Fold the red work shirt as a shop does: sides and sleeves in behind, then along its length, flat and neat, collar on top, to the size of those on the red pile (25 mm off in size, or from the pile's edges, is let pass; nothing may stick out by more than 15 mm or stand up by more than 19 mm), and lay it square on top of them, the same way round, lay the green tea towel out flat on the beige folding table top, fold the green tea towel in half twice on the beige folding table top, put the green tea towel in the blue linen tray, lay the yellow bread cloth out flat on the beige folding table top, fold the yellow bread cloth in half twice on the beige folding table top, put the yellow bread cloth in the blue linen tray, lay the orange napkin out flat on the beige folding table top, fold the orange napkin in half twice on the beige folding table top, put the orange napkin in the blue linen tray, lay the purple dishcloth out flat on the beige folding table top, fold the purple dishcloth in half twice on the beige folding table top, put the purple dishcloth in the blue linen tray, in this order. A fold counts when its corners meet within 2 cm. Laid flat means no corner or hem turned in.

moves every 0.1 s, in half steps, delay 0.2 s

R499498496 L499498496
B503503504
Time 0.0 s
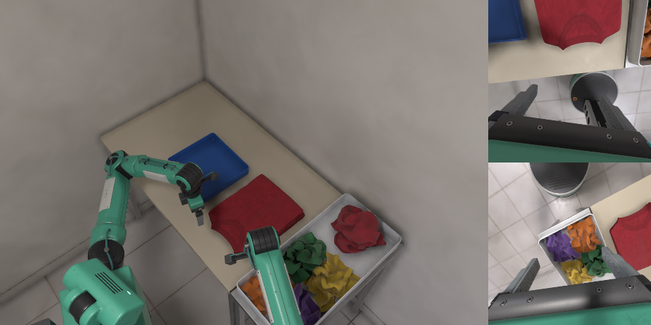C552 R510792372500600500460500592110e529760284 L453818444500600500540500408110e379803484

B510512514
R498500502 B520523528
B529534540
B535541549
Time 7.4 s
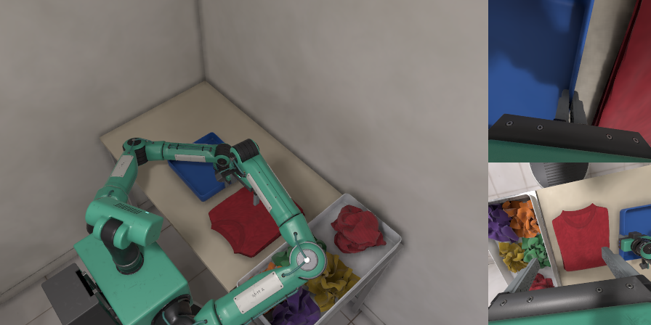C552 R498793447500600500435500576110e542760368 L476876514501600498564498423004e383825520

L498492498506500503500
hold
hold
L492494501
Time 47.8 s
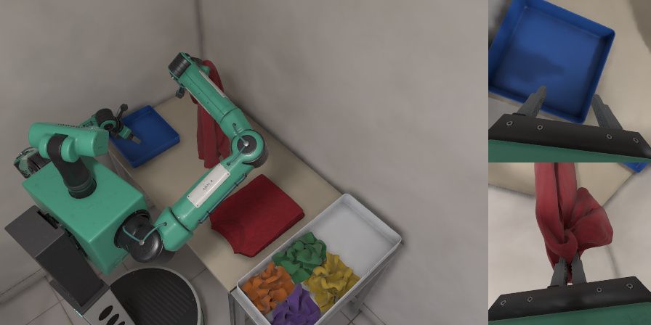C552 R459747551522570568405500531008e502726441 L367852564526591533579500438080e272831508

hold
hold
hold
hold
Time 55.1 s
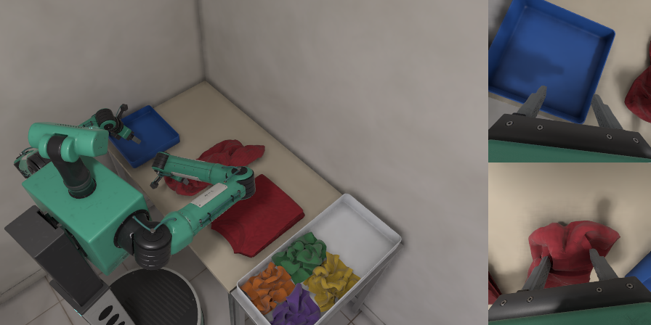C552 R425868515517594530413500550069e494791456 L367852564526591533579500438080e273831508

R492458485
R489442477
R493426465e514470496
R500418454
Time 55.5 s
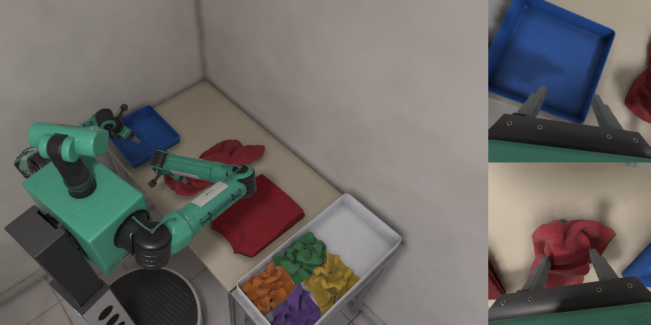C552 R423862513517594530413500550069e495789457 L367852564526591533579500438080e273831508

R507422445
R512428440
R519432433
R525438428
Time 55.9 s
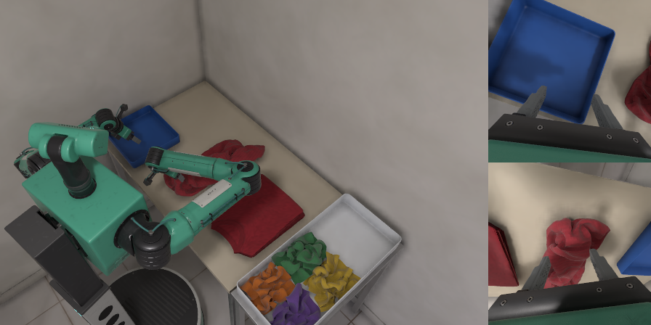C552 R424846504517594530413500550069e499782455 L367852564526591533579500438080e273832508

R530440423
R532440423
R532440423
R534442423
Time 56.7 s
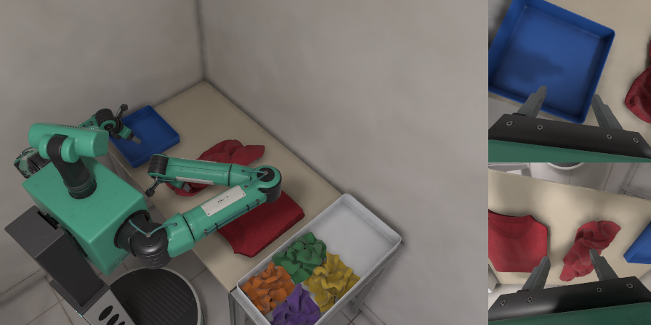C552 R435822474517594530413500549069e515766437 L367852564526591533579500438080e273832508

R506492485
hold
hold
R500498498
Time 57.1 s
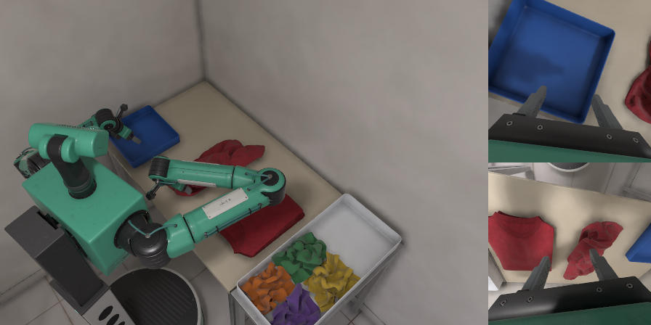C552 R437818470517594530413500550069e518763433 L367852564526591533579500438080e273832508

L502498498500500500503
L508496497498502498500
L515496494494504497492
L529494492489506495500
L543494492483510492494
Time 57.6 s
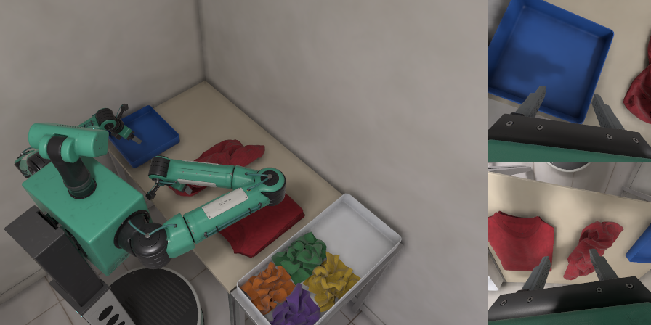C552 R437818470517594530413500550069e518763433 L368852564527591532578499438081e273832508

L557492490476514489500
L565492487474514487493
L567490487474514487500
L569490487472516488494
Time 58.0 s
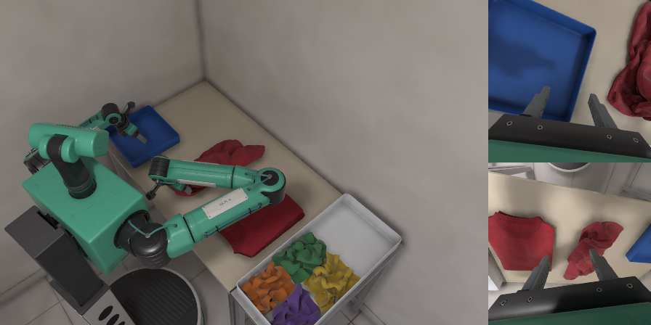C552 R437818470517594530413500550069e518763433 L377851562534592517573485433061e280834513

L569490487472516488500
L569492485474516487494e572524525
L570498482474516485500
L570504482472514486496
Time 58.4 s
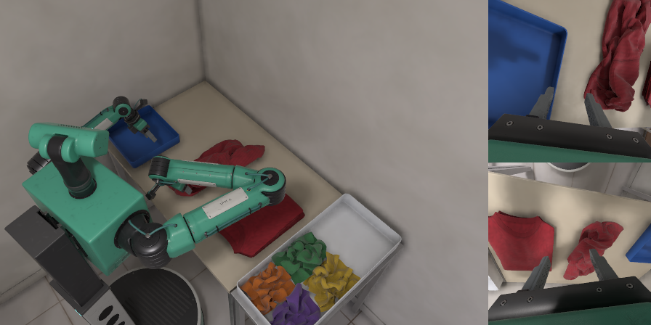C552 R437818470517594530413500550069e518763433 L394849559544589491561463430049e297839520

L568514481470512488500
L566522479470510490495
L567530477470510490500
L567536475468508490496
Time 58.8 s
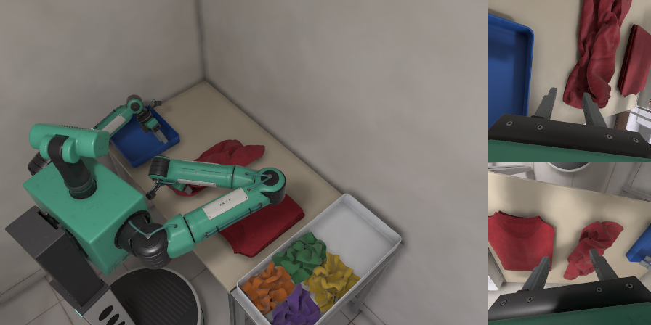C552 R437818470517594530413500550069e518763433 L406852556549582471552446434040e308842522

L567538473468508490500
L565538473470508490497
L559534476475508491500
L550530479477506493500
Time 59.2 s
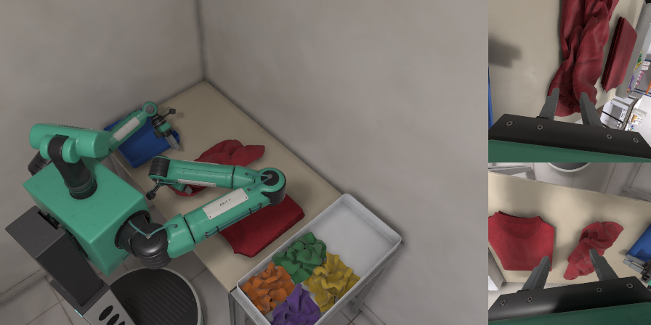C552 R437818470517594530413500550069e518763433 L422860551552568448542426447033e325847521

L534520485483504494500
L521514489491502495500
L509506495498500498500
L501500496500500500503
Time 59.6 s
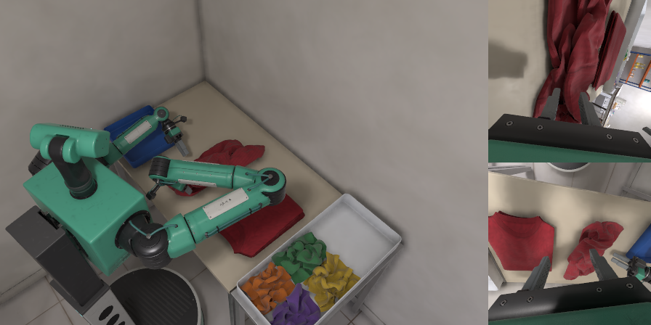C552 R437818470517594530413500550069e518763433 L430865548552558438537419455033e333848520

hold
L500498498500500500496
hold
hold
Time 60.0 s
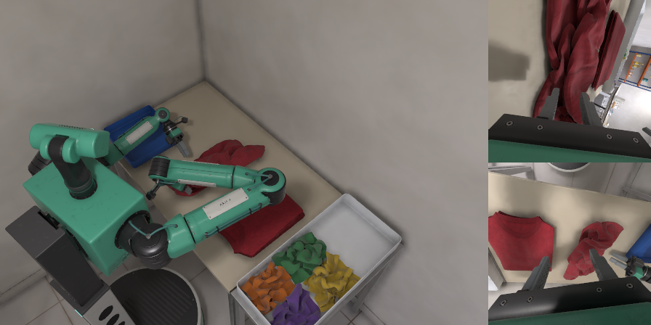C552 R437818470517594530413500550069e518763433 L430866548553558437537418456032e334848519

hold
hold
hold
L498498498
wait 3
L503502494
L507508489
L513514480
L519520473
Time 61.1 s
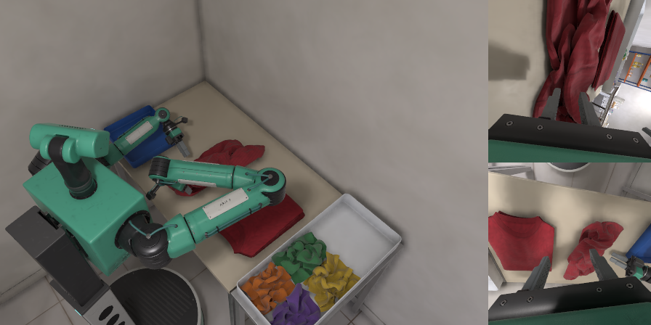C552 R437818470517594530413500550069e518763433 L431866547553558437537418456032e334848519

L522524469
L522522469
L517516476
L510510485
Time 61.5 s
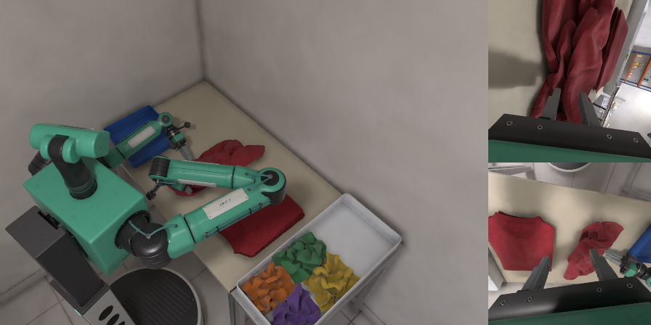C552 R437818470517594530413500550069e518763433 L434871543553558437537418456032e335850516

L505504493
hold
hold
hold
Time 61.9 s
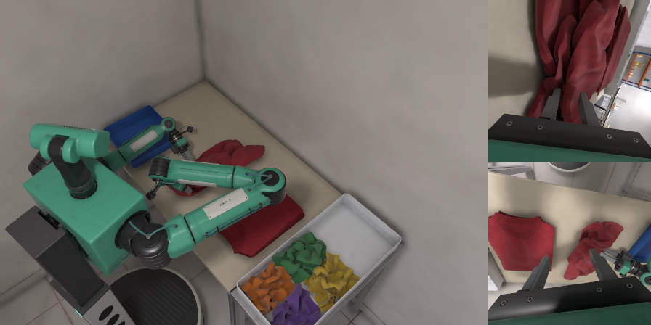C552 R437818470517594530413500550069e518763433 L437873539553558437537418456032e337852514

L498498498500500500468
hold
hold
L500498498
hold
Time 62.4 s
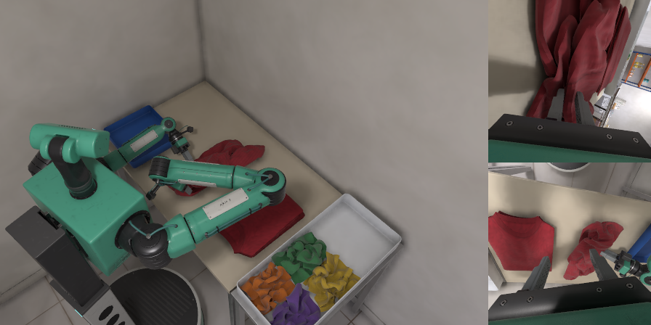C552 R437818470517594530413500550069e518763433 L437873539553558437537418456003e337852514

hold
hold
hold
L496490499502500500500
L492480499506500501500
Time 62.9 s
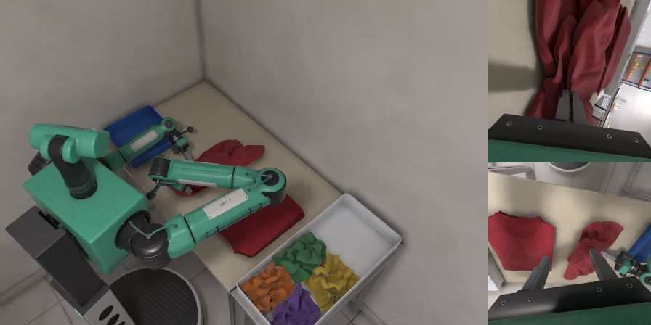C552 R437818470517594530413500550069e518763433 L437873539553558437537418456003e337852514

L484462502510500503500
L474448504515500504500
L466436505521500503500
L460432501523500505500
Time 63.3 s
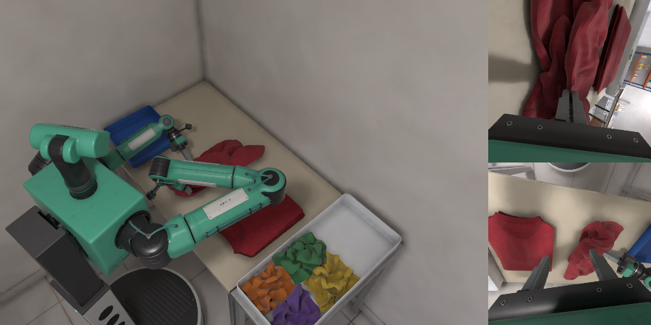C552 R437818470517594530413500550069e518763433 L434867540552563442539422450003e333850516

L453432498525496503500e459490510
L447434495528494500500
L440438490532494498500
L438442488534494497500
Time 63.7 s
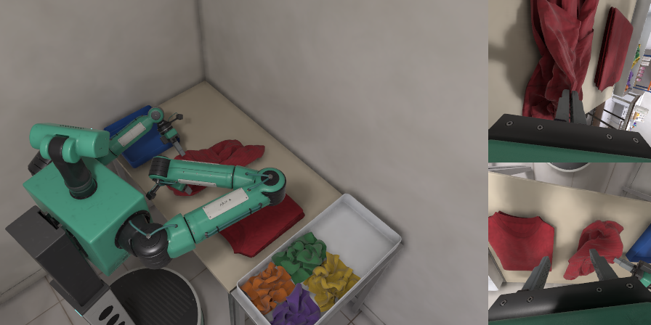C552 R437818470517594530413500550069e518763433 L426855541551572454542432440003e327849518

L436444489534492497500
L434446489532492496500
L434446487532492496500
L435446485534492497500e438484490
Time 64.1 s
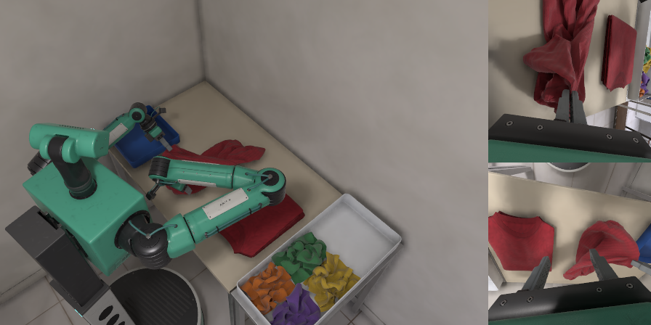C552 R437818470517594530413500550069e518763433 L413843539555580476544448427003e312846518

L435444485534492497500
L438446486534492497500
L442450488530494498500
L452458488526494498500
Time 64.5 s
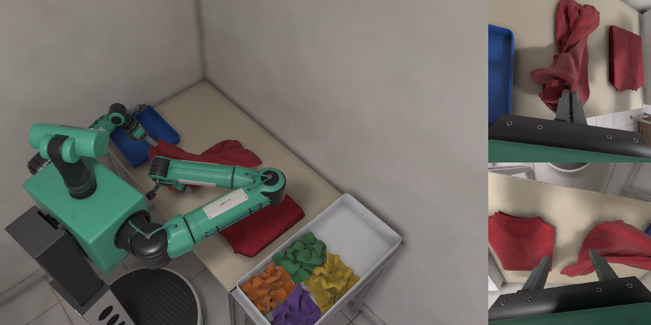C552 R437818470517594530413500550069e518763433 L399831536558581499548465419003e298843516

L464470491518496500500
L479480493512498498500
L489488495506498499500
hold
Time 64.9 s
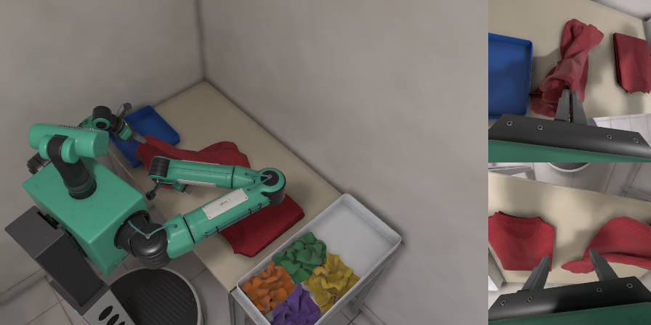C552 R437818470517594530413500550069e518763433 L390824535559580514551478417003e287839514

hold
hold
hold
hold
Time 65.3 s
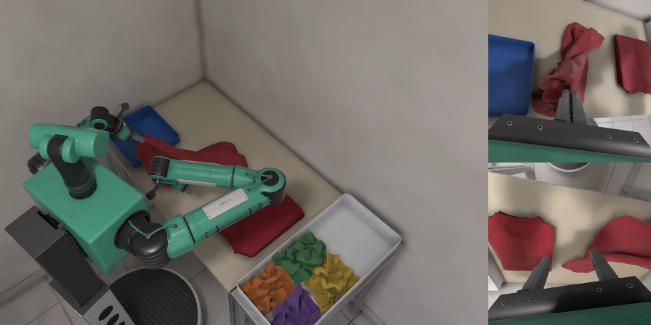C552 R437818470517594530413500550069e518763433 L389823534559579516551479417003e286838513

hold
hold
hold
hold
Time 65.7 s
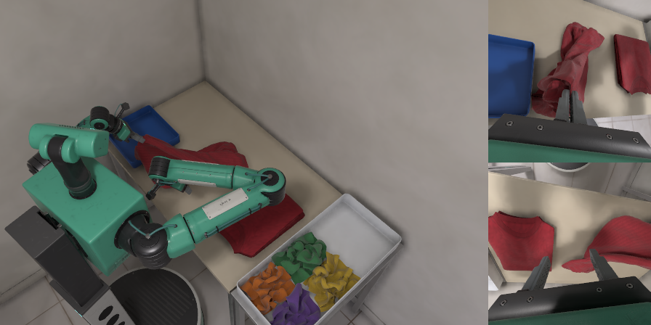C552 R437818470517594530413500550069e518763433 L389823534559579516551479417003e286838513

hold
hold
hold
R507498493 L503498494503502504500
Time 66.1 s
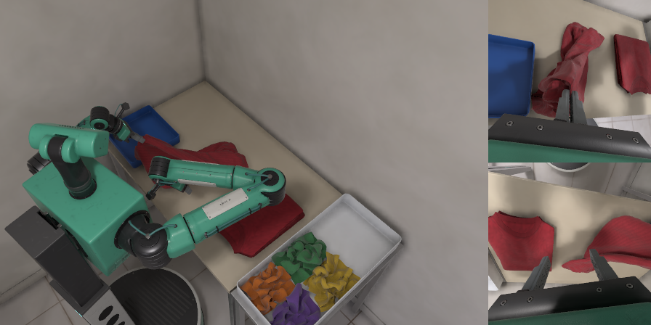C552 R437818470517594530413500550069e518763433 L389823534559579516551479417003e286838513

R513498490 L507496489503504506500
L514494482506508511500
R503500494 L517494477506510515500
R499500496498500500500 L512496484506508511500
hold
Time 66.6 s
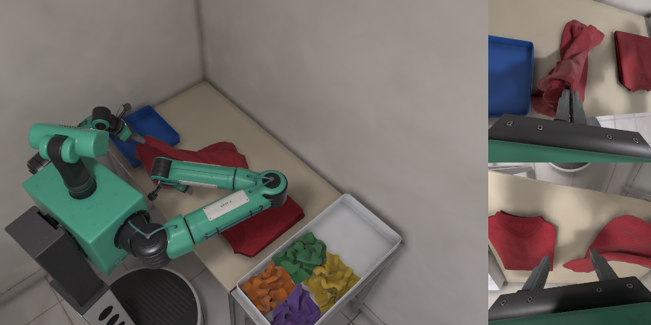C552 R439818469517594530413500550069e519763430 L391823533556581516549482415003e288837517

hold
hold
hold
hold
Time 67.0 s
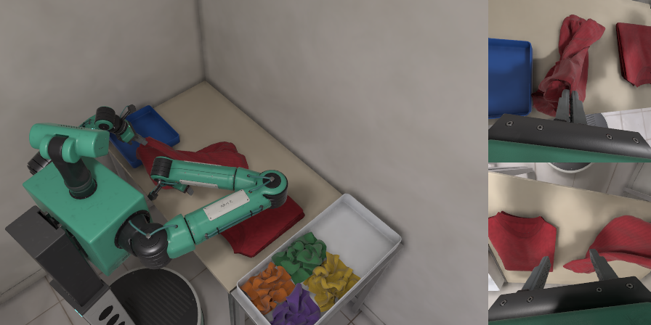C552 R439818469517594529413500550069e519763430 L392823531553584516547487413003e292836521

L501498496
L501498496
L501498496
hold
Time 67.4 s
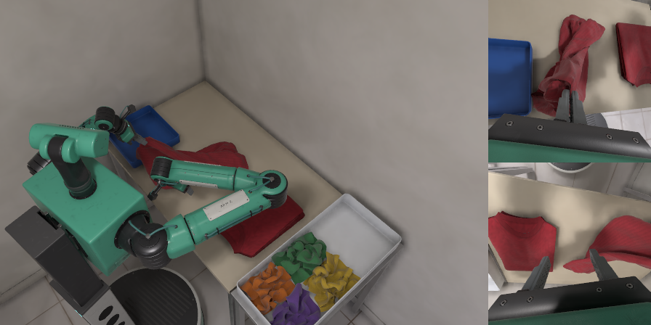C552 R439818469517594529413500550069e519763430 L392823531553584516547487413003e292836521

hold
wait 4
R510500497 L504498497500502502500
R522504497 L507498495501502504500e506488517
R542508494498500502500 L515500494501504508500e514480530
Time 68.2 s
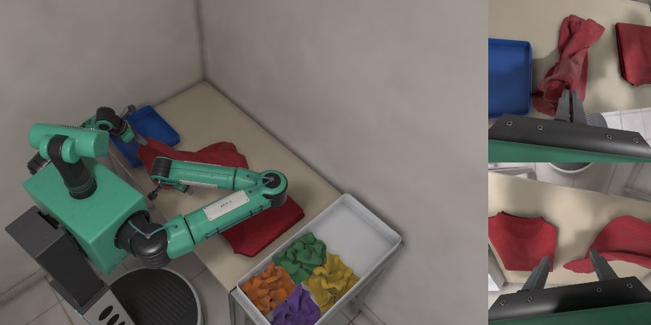C552 R439818469517594529413500550069e519763430 L393823531553584516547487413003e292836521

R557512492 L523502493501506510500e525476539
R575516490496500503500 L531502490502510514500e537472547
R584518491496500503500 L533502487502510516500e544466553
R590520492496502503500 L533502489502510516500e545464552
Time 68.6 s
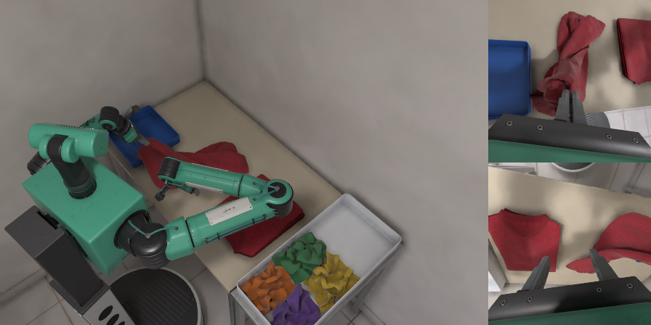C552 R446820468516595528413500550069e524765420 L396823530549586514545489412003e295832526

R590520492496500503500 L533504489502510516500e549466548
R587518490496500503500 L535504489502510516500e552466543
R583516487496500503500 L536506485502512516500e554468539
R578514481496498503500 L535510477506516515500e555470535
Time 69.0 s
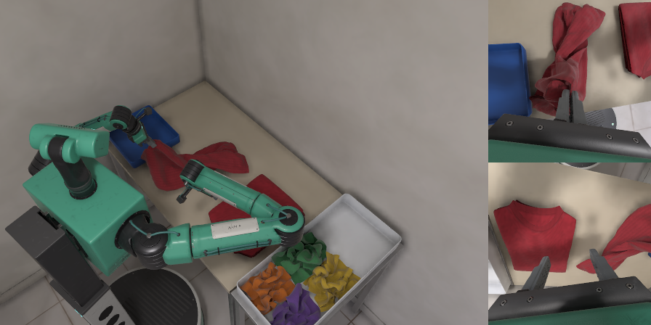C552 R465824467514596525413500550069e530767396 L403824528540591513540495408003e305825537

R575512476496496501500 L536516471508520515500e559470532
R572508468496494501500 L540518464510524515500e561466532
R568506465496492501500 L541520460512528515500e563458532
R563504461496492503500 L542522454512528513500e569454529
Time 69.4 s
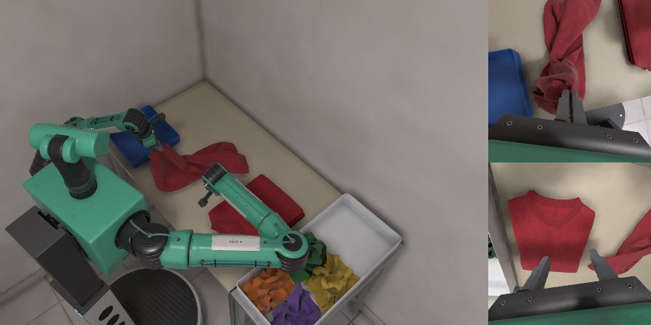C552 R482828464512597522413500548069e531768377 L411827524530594512530503405003e316818544

R561504457496490503500 L544524454512528513500e574452526
R563502457496490501500 L542526454512528515500e580452523
R563502457496492501500 L542526452512530515500e584460513
R561504459496492501500 L540528452512530515500e586462506
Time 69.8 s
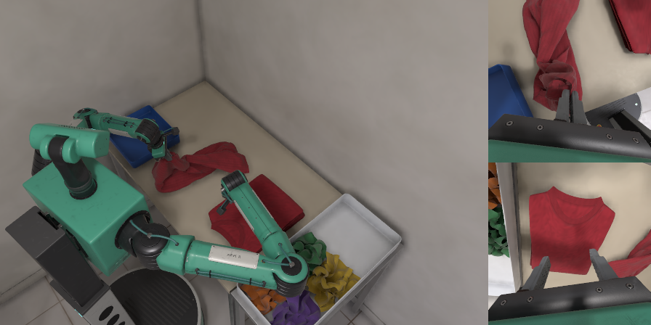C552 R498829455509598520409499542069e527768356 L421833514522596516507515401003e335807552

R555504462496492501500 L540530454514530512500e585472499
R548504465496492501500 L538534454514530510500
R540502468498492500500 L536540455511530509500
R531502474498494500500 L532548455513530504500
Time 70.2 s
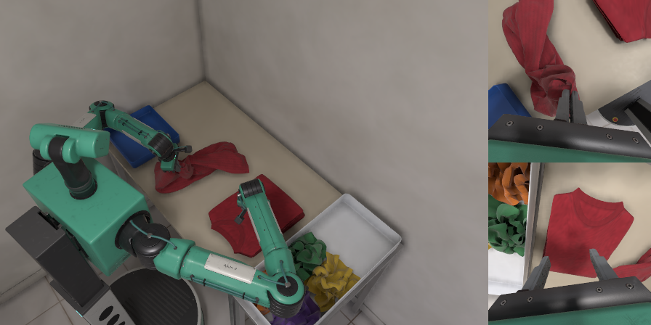C552 R509830447507598518407500537069e524768347 L429839506517596521487523404003e349801552

R523502477500494500500 L530556454512532500500
R515502480500494500500 L530562454512534498500
R512502482500494500500 L528564454512534498500
R510502485 L528566454512534498500e541518474
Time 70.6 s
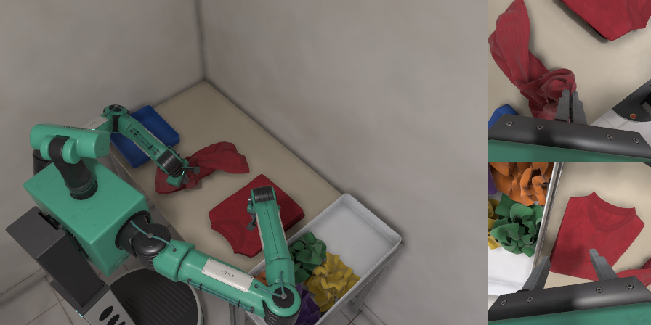C552 R517832441505598517405499532069e521769340 L437849496518595526465531411003e362805548

R512504484500496498500 L528564454512532498500
R510504485500494498500 L525558458510528499500
R506502487 L519550465508524499500
R503498490500498500500 L513536476506518499500
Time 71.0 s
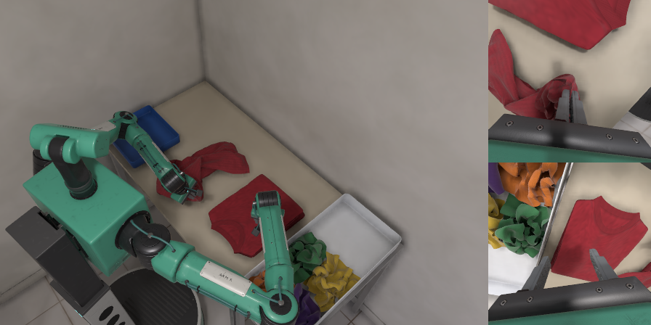C552 R520833437505598517404500528069e519769335 L444865486526592529444539427003e372810541

R501498494 L506520485504512499500
L501506494
hold
L498498500
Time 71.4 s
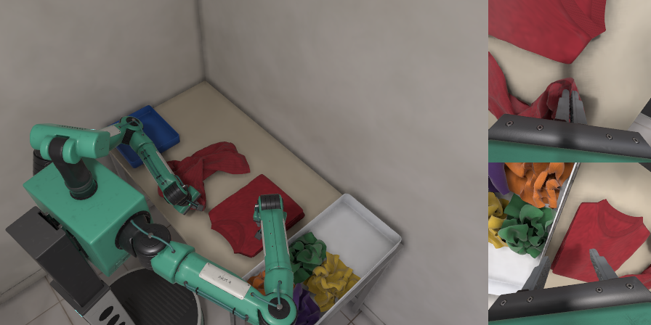C552 R522833436504598517403500526069e518769334 L447871481529591530436542435003e375812538

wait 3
R496498501 L496498501
R494498503 L494498501
hold
hold
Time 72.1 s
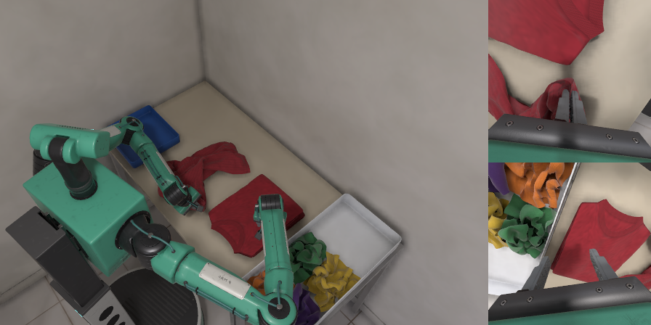C552 R521833436504598517404500526069e518769334 L447872481529591530436542435003e375812538

hold
L498510498498502502500
L499522496495502505500
L501528496491500507500
L501526496491500507500
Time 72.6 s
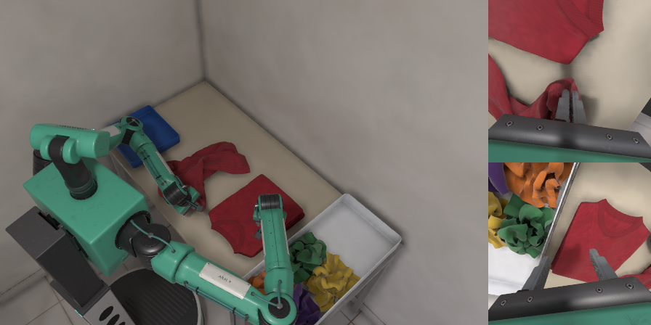C552 R521833436504598517403500526069e518769334 L447872481529591529436541435003e375812538

L499516496495500505500
hold
hold
hold
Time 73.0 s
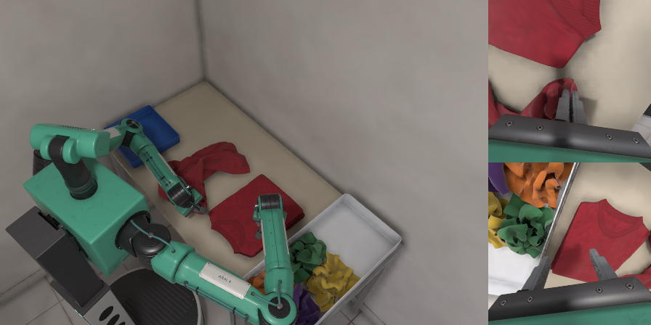C552 R521833436504598517404500526069e518769334 L447878480524594524434534433003e374815537

L498500500500500500537
hold
hold
hold
hold
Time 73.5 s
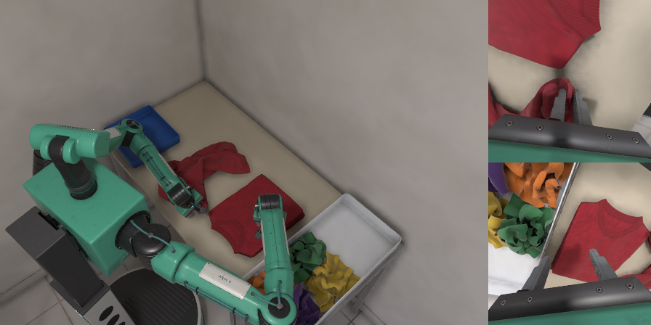C552 R521833436504598517404500526069e518769334 L447878480524594524434534433025e374815537

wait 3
L496488499
L494476497e505484507
L487456496
L481440496
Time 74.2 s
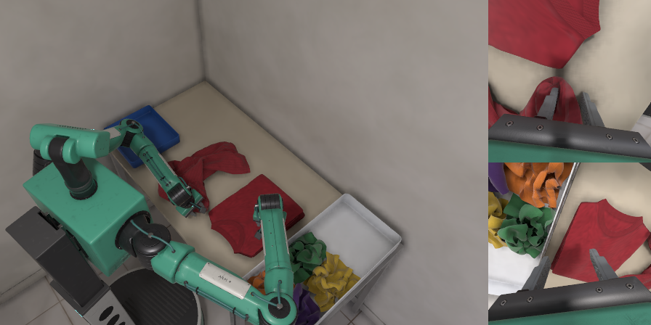C552 R521833436504598517404500526069e518769334 L447877480524594524434534433040e374815537

L471432508498494500500
L461430525496486499500
L451434539494478499500
L446436550492472499500
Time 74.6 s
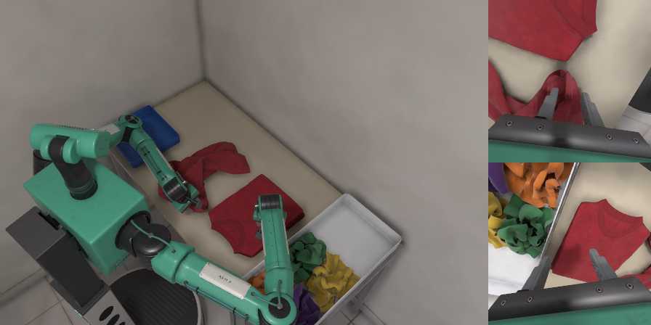C552 R521833436504598517404500526069e518769334 L444866480524594524435534432040e374809540

L443442556492468499500
L442448562492466499500
L440454565492468499500e418474533
L442460566492468497504
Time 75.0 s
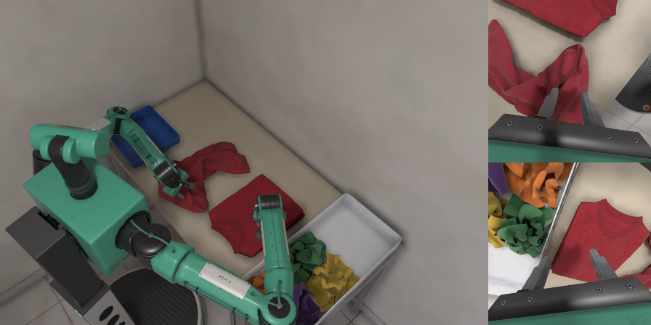C552 R521833436504598517403500526069e518769334 L434853490520595523449530419040e362805548

L443468568490468497500
L443476570490468497500
L443486572490468497500
L445492572487470496500
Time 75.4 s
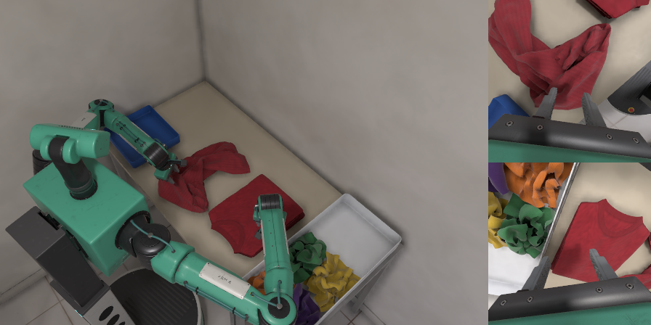C552 R521833436504598517404500526069e518769334 L422845504517596521470525408044e343800554

L445496572487470496500
L445498574487468496505e400476493
L445498574489468495500
L445498574489468495500
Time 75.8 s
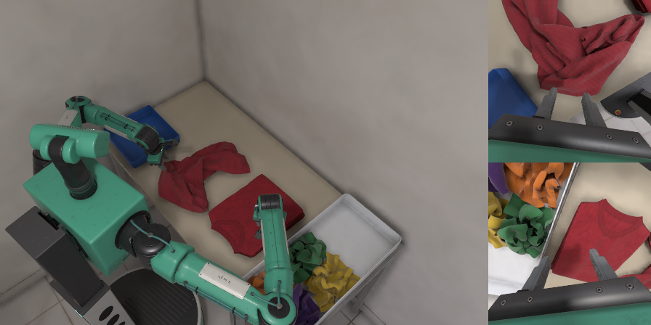C552 R521833436504598517404500526069e518769334 L411842520515598515492517402044e320797554

L447500572487470496500
L447498574487470496500
L451498567489472495500
L457500554492476497500
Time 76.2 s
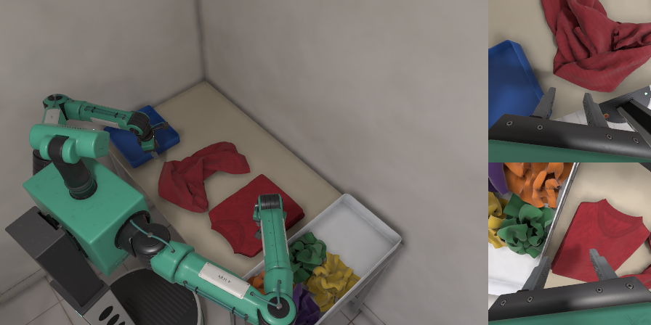C552 R521833436504598517404500526069e518769334 L400842535515598510516508402049e301792551

L469500539494482499500
L483498523496490499500
L491498509
hold
